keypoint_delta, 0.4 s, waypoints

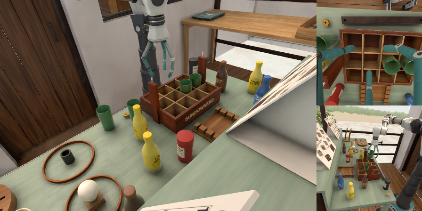R -20 382 751, 0 100 0, 97 0 24, 74, tips 0 -44 199, 38 22 199, -38 22 199. Base. Camera 566, -6 60 80, 100 9 0

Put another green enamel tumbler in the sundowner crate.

R432498475492499533505500470t500499500i500500500m500500500 B500500500
